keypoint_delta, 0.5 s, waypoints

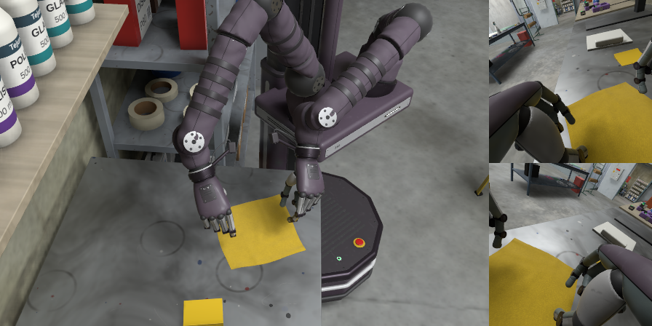R -43 1015 797, 20 98 6, 30 0 -95, 20, tips 15 16 140, 15 68 140, 7 35 80, -9 32 70, -22 32 63. L 108 1015 843, -33 94 -10, -30 0 95, 21, tips 15 -15 140, 15 -68 140, 7 -35 80, -9 -32 70, -23 -31 63. Camera 1968, 0 71 71, 100 0 0

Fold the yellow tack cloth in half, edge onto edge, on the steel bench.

R495524504502499495499499504t500500500i500501501m501500500r501500500l501499500 L495524503t500500500i500500500m500500500r501500500l500500500
